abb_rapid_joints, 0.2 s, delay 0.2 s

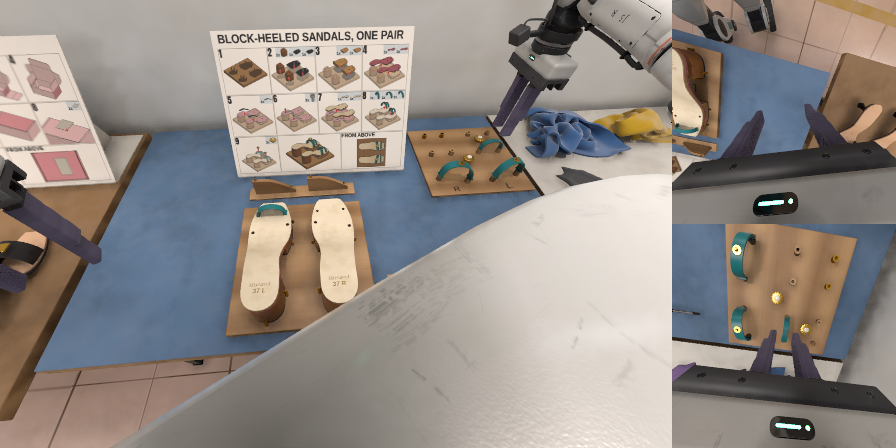R joints 78 78 -71 55 -96 95 -87, 396 -677 90, -1 1 -100, 89 -45 -1, 28. L joints 109 44 -101 102 104 -90 53, 456 202 158, 0 0 -100, 7 100 0, 76. Torso joints 363. Head -31 55. Camera 132 -38 471, 49 -30 -82, -52 -85 0
T_ROB_R: MoveAbsJ [78.4,78.0,-71.1,54.8,-95.9,95.4,-87.0], vmax, fine, tool0;
T_ROB_R: g_MoveTo 28.4;
T_ROB_L: MoveAbsJ [109.4,43.7,-101.0,101.6,104.3,-90.0,52.7], vmax, fine, tool0;
T_ROB_L: g_MoveTo 76.3;
Set_torso [362.6];
Set_head [-31.5,54.9];

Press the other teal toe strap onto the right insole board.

T_ROB_R: MoveAbsJ [75.1,77.9,-72.0,54.0,-94.5,91.1,-87.5], vmax, fine, tool0;
Set_head [-31.3,54.9];
